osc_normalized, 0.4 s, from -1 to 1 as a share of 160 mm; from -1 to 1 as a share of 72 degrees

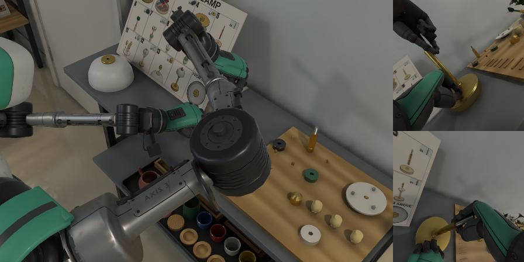R 606 -121 157, 2 -1 -100, 86 -52 2, 0, tips 9 45 122, 27 56 127, 5 53 125, -10 43 56, -22 42 51. L 564 -94 21, 45 -24 -86, -76 40 -51, 0, tips 9 -53 119, 16 -58 127, 6 -44 70, -10 -42 61, -21 -40 56. Base. Camera -13 -540 770, 55 45 -71, 64 -77 1

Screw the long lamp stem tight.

[-0.001, 0.015, 0.003, 0.000, 0.002, 0.009, 1.00, 0.004, -0.005, 0.006, 0.004, 0.012, 0.009, 0.000, 0.000, 0.000, -0.006, -0.001, 0.001, 0.000, 0.000, 0.000, 0.000, 0.000, 0.000, 0.000, 0.000, 0.000, 0.99, 0.000, 0.000, 0.000, 0.000, 0.000, 0.000, 0.000, 0.000, 0.000, 0.000, 0.000, 0.000, 0.000, 0.000, 0.000, 0.000, 0.000, 0.000]
